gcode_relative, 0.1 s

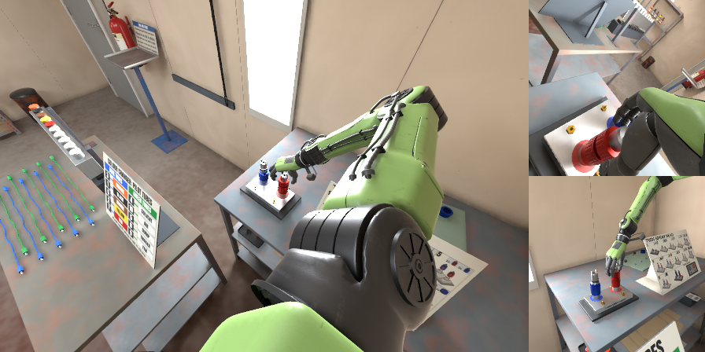R 360 -527 976, 5 -11 -99, 95 32 1, 61, tips 15 9 124, 24 85 126, 6 85 125, -10 40 66. Base. Head -52 50. Camera 98 -61 1628, 39 -51 -77, -79 -61 0

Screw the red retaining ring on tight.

G91 G1 X0.0 Y0.0 Z0.0 A0.0 B0.0 C0.0 S55.1
M100 (thumb) -0.1 5.0 0.0
M100 (index) 0.2 -4.6 0.2
M100 (middle) 0.0 -5.0 -0.3
